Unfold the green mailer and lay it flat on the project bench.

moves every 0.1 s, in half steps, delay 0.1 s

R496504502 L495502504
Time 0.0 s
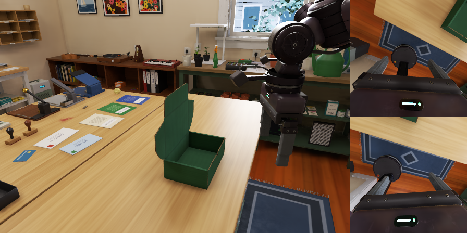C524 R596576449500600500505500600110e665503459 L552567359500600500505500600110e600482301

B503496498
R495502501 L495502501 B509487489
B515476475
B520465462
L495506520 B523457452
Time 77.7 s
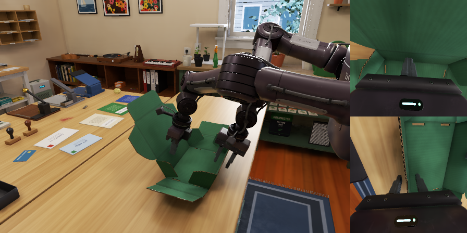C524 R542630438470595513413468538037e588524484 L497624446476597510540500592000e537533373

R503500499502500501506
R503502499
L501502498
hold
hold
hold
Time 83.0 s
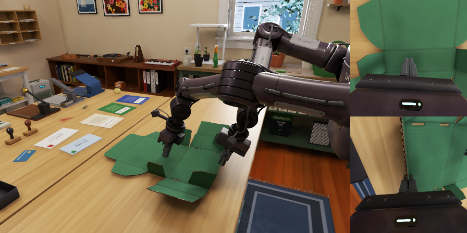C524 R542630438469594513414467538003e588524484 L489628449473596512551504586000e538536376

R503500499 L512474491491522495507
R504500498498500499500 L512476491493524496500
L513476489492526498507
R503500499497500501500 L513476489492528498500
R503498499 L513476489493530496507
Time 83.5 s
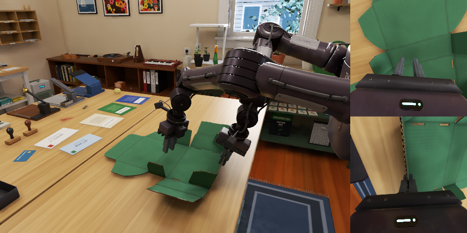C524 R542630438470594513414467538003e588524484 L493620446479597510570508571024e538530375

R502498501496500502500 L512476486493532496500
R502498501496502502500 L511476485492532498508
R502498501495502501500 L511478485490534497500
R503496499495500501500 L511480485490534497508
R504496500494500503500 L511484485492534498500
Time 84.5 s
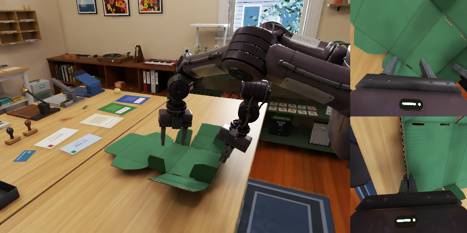C524 R543628438466594505415467541003e593523491 L497610439490599504599509513068e540520372

R502496501494500503500 L502502480496530495500
R502498501 L505504480496528495509
R502498501496500502500 L504502481498524496500
R502498501496500502500 L502502480498522496508e498506496
R502498501496500502500 L502504480498522496500
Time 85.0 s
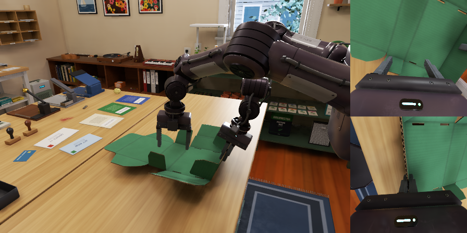C524 R543626439465594501415467542003e595523495 L498610434496600502599505485088e540518371

R502498501 L501506482498520496507
R502498501497502501500 L501504482497518498500
R503500499 L501504482497518498507
R503500499497500501500 L502504485498516499500e498504499
L502504485499514497500
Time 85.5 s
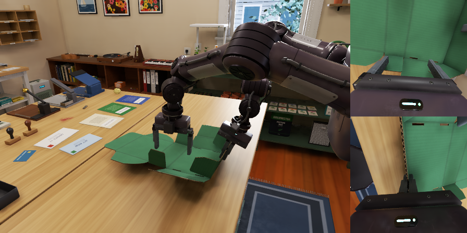C524 R543625439464593499416467543003e597523497 L497611430499600501595502468109e540519369

hold
L502502497500504500500
hold
hold
hold
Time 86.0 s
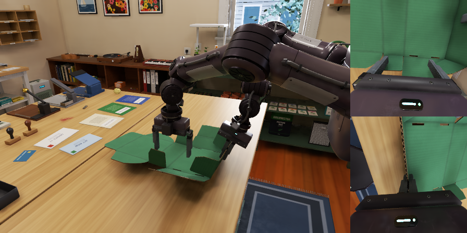C524 R543625439464593499416468543003e597523497 L497611428500600500591500459110e539519368

hold
L501504494
L499504490
L497504489
L497506489
L497508485
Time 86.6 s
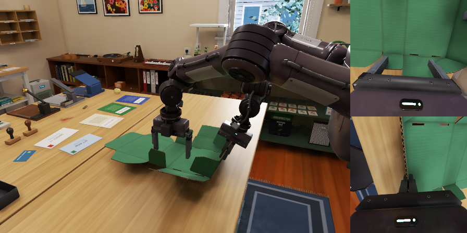C524 R543625439464593499416468543003e597523497 L496612426500600500591500459110e539519367

L497508482
L495506481e495510493
L494508478
L492510477
L494510478
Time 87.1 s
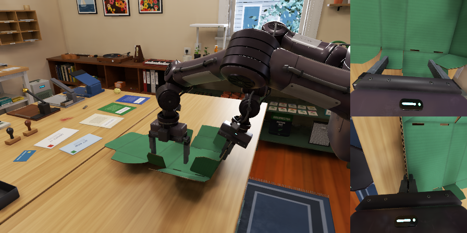C524 R543625439464593499416468543003e597524497 L494614421500600500591500459110e537521363

L494514478
L494518478
L495522481
L494526483e492520498
L495526485
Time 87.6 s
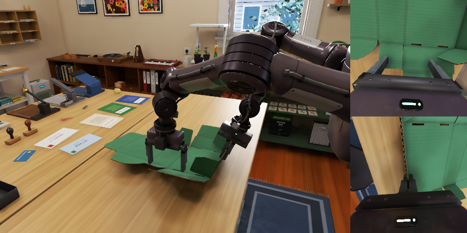C524 R543625439464593499416468543003e597523497 L492618416500600500591500459110e536523359

L498526487e494522499
L499526490
L501524491
L500520493
L500518493
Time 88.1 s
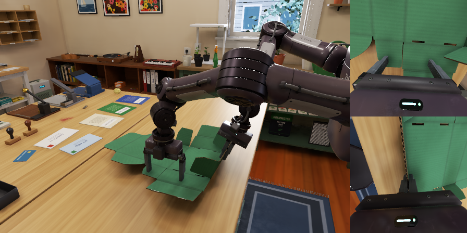C524 R543625439464593499416468543003e597523497 L491625413500600500591500459110e534528357

L500516496
L500514496
L500512496
L502512497
L501508498
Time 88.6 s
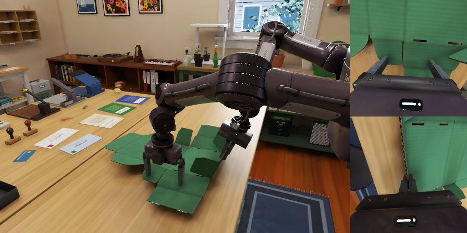C524 R543625439464593500416468543003e597523497 L490628412500600500591500459110e534530357

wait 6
L504500500
hold
hold
hold
L503494502
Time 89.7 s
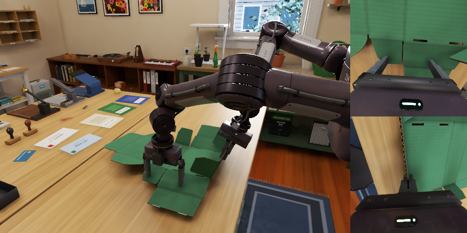C524 R543625439464593499416468543003e597523497 L490629412500600500591500459110e534531357

L505484503
L507478504
L507476504
L509472508
L512468511
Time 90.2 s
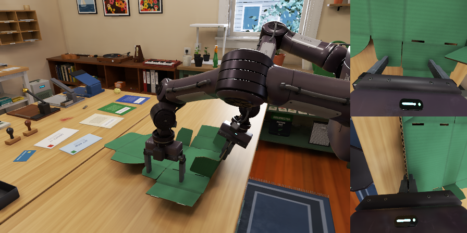C524 R543625439463593499416468543003e597524497 L491625413500600500591500459110e534528357

L514468520
L519470527
L525470533
L527476534
L526484527
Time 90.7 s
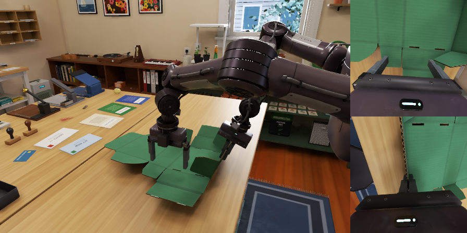C524 R543625439464593499416468543003e597524497 L495615419500600500591500459110e536524360

L526490519
L525496512
L527498506
L527500502
L523502500
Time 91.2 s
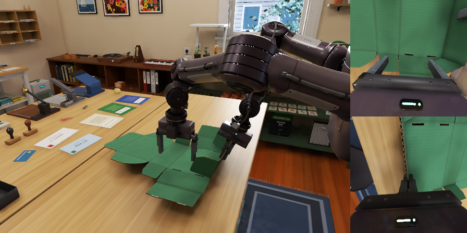C524 R543625439464593499416468543003e597524497 L501613424500600500591500459110e536523361

L514502499
hold
hold
L501502494
L502502489
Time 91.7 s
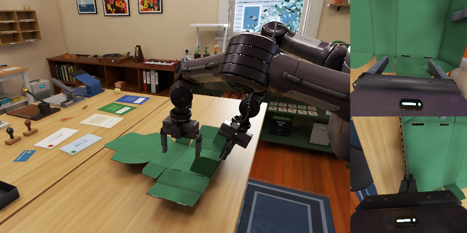C524 R543625439464593499416468543003e597524497 L504612425500600500591500459110e536522360

L502502485
L500500484
L501500482
L502500480
L504500477
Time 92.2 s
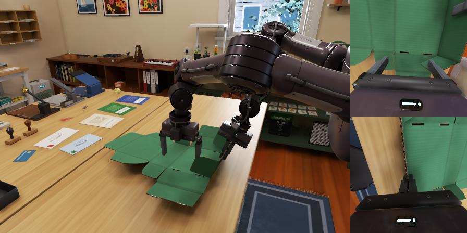C524 R543625439464593499416468543003e597524497 L504613420500600500591500459110e536522356

L506502473e500488484
L510504471
L511504469
L514506469
L517506471
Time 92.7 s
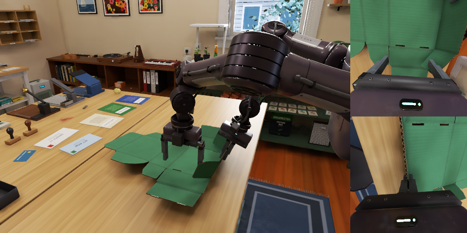C524 R543625439463593499416468543003e597523497 L506613413500600500591500459110e535521349

L519506474
L520506477
L522508482
L521510487
L520508489
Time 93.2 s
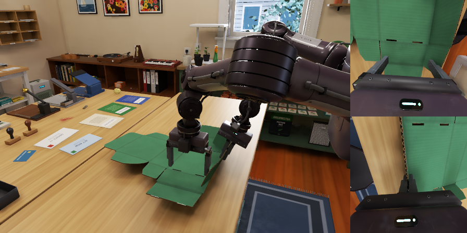C524 R543625439464593499416468543003e597523497 L510615407500600500591500459110e536521342

L519508490
L517508491
L514508492
L513508494
L512506495
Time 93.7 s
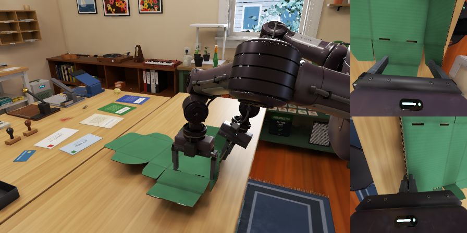C524 R543625439464593499416468543003e597523497 L514616405500600500591500459110e536522338

L508504498
hold
L503502499
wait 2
L494496503
R503502499500500500500 L484492507500500500497
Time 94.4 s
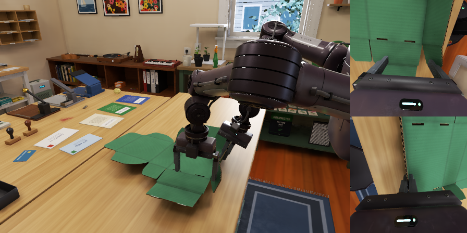C524 R543625439464593499416468543003e597523497 L515617404500600500591500459110e536522337

R501504498503500499500 L482490508
R501506498 L483488506500500500492
R502508497503500499500 L488484505501500503500
R502508497505500499500 L496480502501500505500
R502510497506500497500 L505476499502500508493
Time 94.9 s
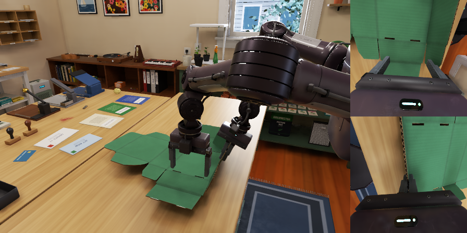C524 R543626439464593501416467542003e595523495 L511614406500600500591500459102e536521340

R500510496507500495500 L515472495504498509500e511476481
R500510496509500496500 L527468490505500512493
R500510496508500498500 L535466488505500512500
R502510497506500497500 L538472490505500512493
R501510498506500497500 L538480490505500512500
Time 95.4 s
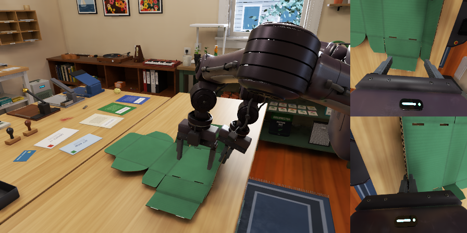C524 R543628438468594509414467540003e590524488 L514606404491600504591510460088e539516332

R501508498 L536490490505500512493
R503506499503500499500 L533500491505500512500
L531506495504500509493
R502504501e501490494 L530508496505500507500
L528510495503500506493
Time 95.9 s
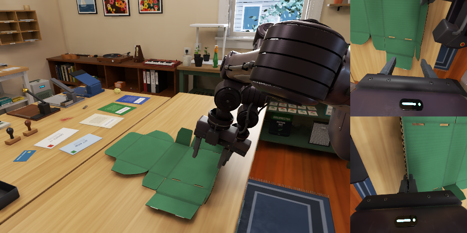C524 R543630437470594513414467539003e588525485 L524603401479597509589522461067e541516325

R502500501501500498527 L528512495503500506500
L524512498503500506493
L522512499501500505500e501494503
L514508499501500503492
hold
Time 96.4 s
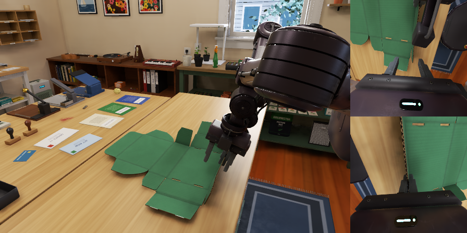C524 R542630437470595513414468539008e588523484 L530606400473596512588529462053e541517323

hold
R503502499
L502502501
hold
hold
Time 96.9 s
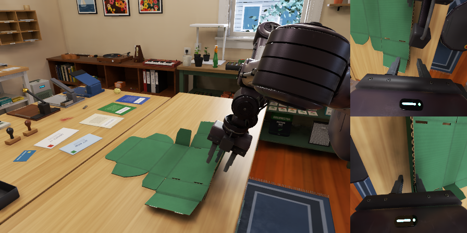C524 R542630437470595514414468538030e588523483 L531606400473596512588529462045e541516323

hold
R503502502
R502502504
hold
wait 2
R508488498500500500505
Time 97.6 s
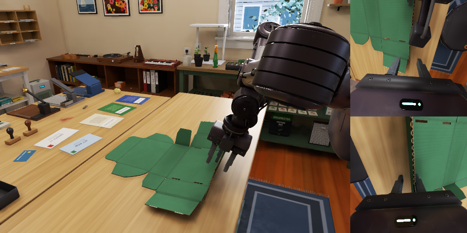C524 R542630438470595514414468538030e588524484 L531606400473596512588529462045e541516323

R514476496
R516472496
R514472496499500502508
R512468500500500500500
R509462505499500497506
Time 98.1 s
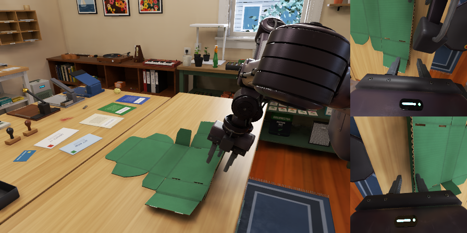C524 R545623437470594513414467538038e590520485 L531606400473596512588529462045e541516323

R507456511
R510452519498500496506
R513452526499500495500 L508502507
R512458532497500494511 L513502514499500502500
R504472537496500491500e534480529 L514502520
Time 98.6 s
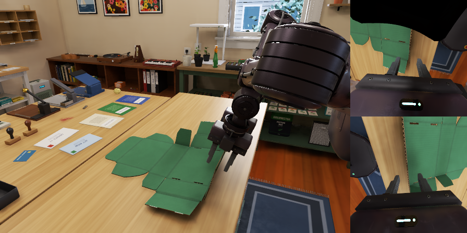C524 R547610441474596512412471539056e596514490 L532606401473596512588529462045e541516324

R495486545495500488512 L515502522499500502503
R478492554495500488500 L515502522502500501500
R465494561494500487511 L516504525
R458494561494500487500 L518506529501500503500
R454496556495500488508 L520506533501500503494
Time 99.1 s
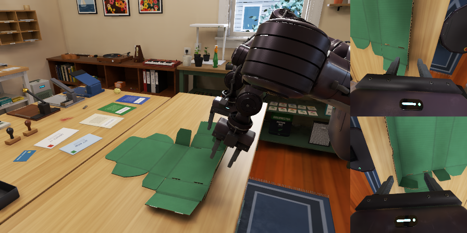C524 R542606456485599507410483540084e603513498 L535607407472595512587530462048e539515331

R455498546495500488500e484500484 L524506535e497488545
R459502539496500491506 L523508536501500503493
R460504533497500494500 L523508541
R465508528499500495505 L524510546
R467510525499500495500 L524514551
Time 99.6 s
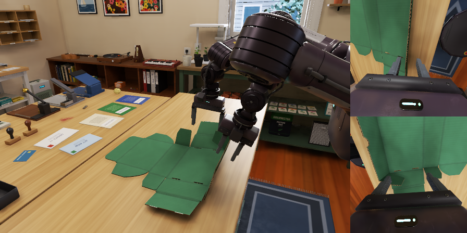C524 R529606467494600502409494540103e599515495 L541608418470595512587532462041e538514346

R467514520498500496504 L522520550
R469514517499500497500 L517524542
R472514516499500497503 L513528533502500501496e505508540
R474514513499500497500 L504534525
R478510510499500497500 L498540520500502500494
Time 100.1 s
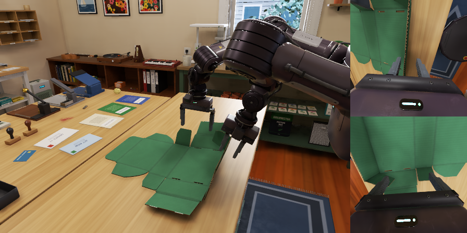C524 R521610473499600501408498540110e593519489 L545614429470595513587533462041e538516361

R488506505 L493540512
L492538507
L491532504
R503500499 L495530501
L495526501
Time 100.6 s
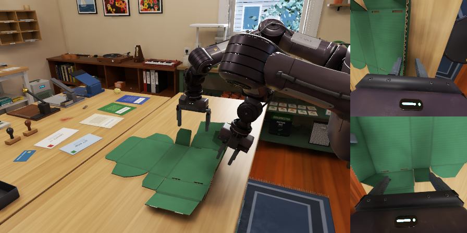C524 R518611474500600500408500540110e590521486 L543624433470595512586532461035e537523366

L495524501500500500497
L495520501
L496518502
hold
hold
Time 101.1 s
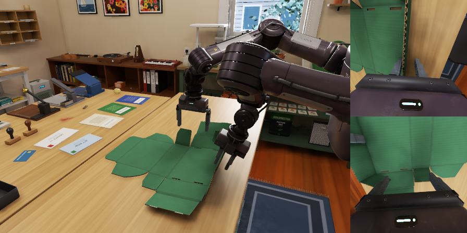C524 R518611474500600500408500540110e590521486 L541630434470595512586532461032e537527367

L501500498
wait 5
R504502498
L501502498
hold
hold
R495508504 L501500498500500500493
R485514510500500500497
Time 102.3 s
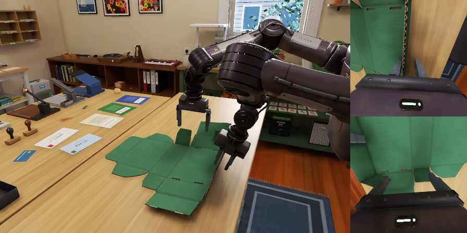C524 R518611474500600500408500540110e590521486 L541630434470595513586532461032e537527367

R480522514
R477528519500500500494 L501502498502500501493
R475534523
R476540525500500500488 L503502499500500500493
R481546526
